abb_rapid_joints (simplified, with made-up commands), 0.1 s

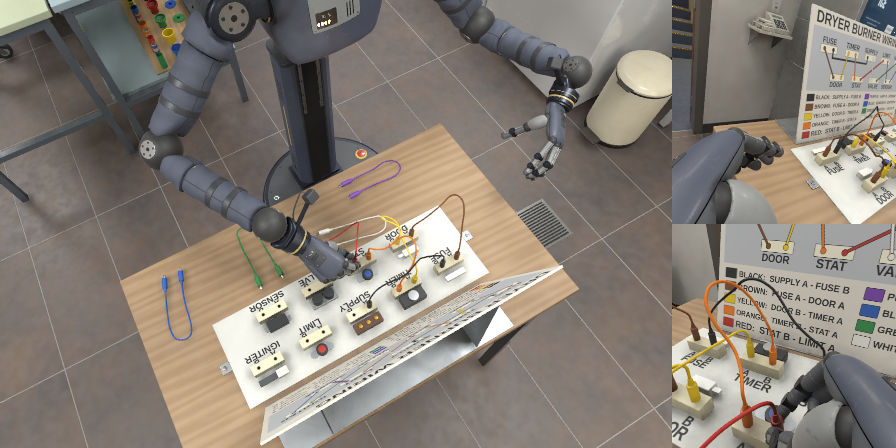R joints 16 50 -30 99 70 -37 22, 540 -213 57, 3 59 -81, 99 8 10, 1, tips 16 36 124, 16 59 125, 7 45 63, -10 42 56, -22 41 51. L joints 17 31 3 88 88 -74 0, 539 236 140, -15 -79 -59, -96 25 -9, 96, tips 15 12 123, 21 -106 124, 4 -106 125, -13 -107 122, -28 -104 102. Torso joints 764. Camera 941 -442 1131, -42 20 -89, 51 86 -4
T_ROB_R: MoveAbsJ [16.1,49.9,-30.1,99.1,69.8,-36.6,22.3], v10, fine, tool0;
T_ROB_R: g_MoveTo 0.6;
T_ROB_R: Set_thumb [15.7,36.1,124.2];
T_ROB_R: Set_index [15.8,58.5,125.2];
T_ROB_R: Set_middle [6.9,44.8,63.0];
T_ROB_R: Set_ring [-9.8,42.1,56.3];
T_ROB_R: Set_little [-21.7,41.4,51.3];
T_ROB_L: MoveAbsJ [16.8,31.4,2.6,88.4,87.8,-74.1,-0.4], v10, fine, tool0;
T_ROB_L: g_MoveTo 96.0;
T_ROB_L: Set_thumb [15.0,12.0,123.1];
T_ROB_L: Set_index [21.1,-105.7,124.2];
T_ROB_L: Set_middle [4.0,-106.2,125.3];
T_ROB_L: Set_ring [-12.5,-106.9,121.5];
T_ROB_L: Set_little [-28.1,-104.4,102.2];
Set_torso [763.7];

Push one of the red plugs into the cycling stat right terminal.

T_ROB_R: MoveAbsJ [16.4,49.7,-29.4,95.7,80.4,-36.9,15.8], v150, fine, tool0;
T_ROB_R: g_MoveTo 0.0;
T_ROB_R: Set_thumb [15.9,43.0,121.7];
T_ROB_R: Set_index [16.6,51.2,122.6];
T_ROB_R: Set_middle [6.9,44.9,63.0];
T_ROB_R: Set_ring [-9.9,42.3,56.1];
T_ROB_R: Set_little [-21.3,41.0,51.9];
